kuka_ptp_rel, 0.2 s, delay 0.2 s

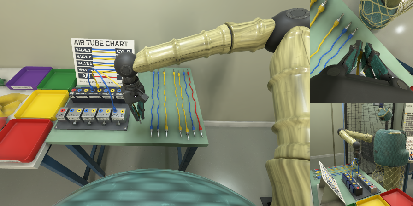R joints 105 20 77 119 109 81 -113, 502 82 945, -17 -9 -98, -46 89 0, 13. Torso joints 608. Camera 128 1 1453, 65 1 -76, 2 -100 0

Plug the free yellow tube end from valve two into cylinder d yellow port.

PTP_REL {A1 1.48, A2 -0.07, A3 -0.42, A4 1.91, A5 -3.77, A6 -2.32, A7 7.26}
GRIP(0.0)
